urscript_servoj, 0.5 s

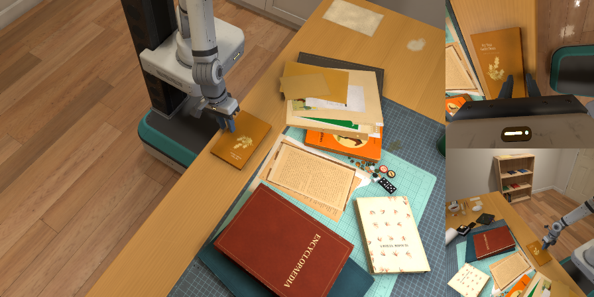R joints 46 9 138 34 23 14, 359 -240 31, 31 0 -95, -95 1 -31, 28. Torso joints 328. Camera 679 -743 937, -28 41 -87, 83 56 0
servoj([0.8041, 0.1639, 2.4151, 0.5996, 0.4023, 0.2413])
rq_move(191)
set_torso([0.328])

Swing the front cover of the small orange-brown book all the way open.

servoj([0.8012, 0.1932, 2.4229, 0.6537, 0.3719, 0.1865])
